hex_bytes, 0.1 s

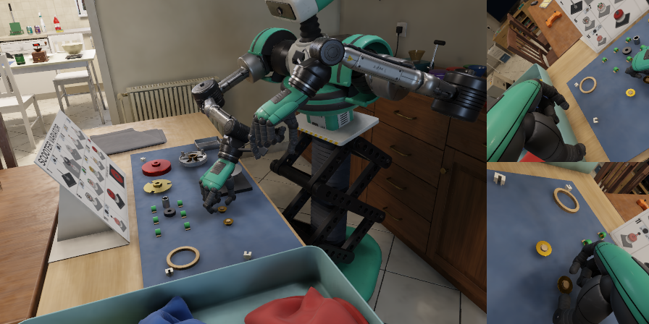R -97 553 876, -1 100 -1, -67 -1 -74, 19, tips 17 23 106, 17 71 107, 6 44 74, -9 40 66, -21 39 60. L 44 314 714, 0 100 0, 98 0 21, 38, tips 15 -10 124, 15 -82 125, 6 -43 74, -10 -40 66, -21 -39 60. Base. Camera 572, -3 43 90, 100 6 0

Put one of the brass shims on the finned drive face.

800800812800800800CD38008008008008008008008008008008008008008008008008008008008008009AD800800800800800800800800800800800800800800800800800800
